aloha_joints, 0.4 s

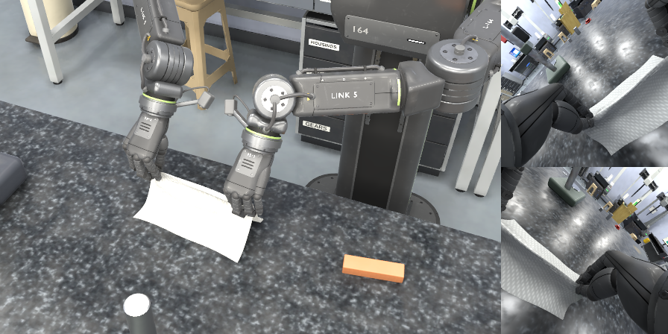R joints 110 58 -120 98 70 -53 55, 589 -309 69, -5 0 -100, 99 -11 -5, 0, tips 12 33 105, 18 41 105, 5 42 105, -11 38 102, -23 39 92. L joints 89 -7 -92 59 60 -72 65, 607 -135 72, -5 0 -100, -99 11 5, 0, tips 13 -32 105, 18 -42 106, 4 -41 106, -11 -38 103, -23 -40 92. Torso joints 656. Camera 1239 143 836, -66 -27 -70, -38 93 0
[1.561, -0.127, -1.598, 1.021, 1.039, -1.255, 1.138, 0.00, 0.013, -0.032, 0.105, 0.018, -0.042, 0.106, 0.004, -0.041, 0.106, -0.011, -0.038, 0.103, -0.023, -0.040, 0.092, 1.923, 1.005, -2.089, 1.708, 1.228, -0.928, 0.965, 0.00, 0.012, 0.033, 0.105, 0.018, 0.041, 0.105, 0.005, 0.042, 0.105, -0.011, 0.038, 0.102, -0.023, 0.039, 0.092, 0.656]

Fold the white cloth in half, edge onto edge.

[1.741, 0.076, -1.687, 1.442, 1.233, -1.351, 1.351, 0.00, 0.016, -0.057, 0.093, 0.016, -0.027, 0.098, 0.004, -0.034, 0.101, -0.011, -0.038, 0.103, -0.023, -0.040, 0.092, 2.068, 1.044, -2.093, 1.933, 1.312, -1.103, 1.032, 0.01, 0.016, 0.058, 0.093, 0.016, 0.026, 0.098, 0.004, 0.034, 0.101, -0.011, 0.039, 0.103, -0.023, 0.039, 0.092, 0.656]
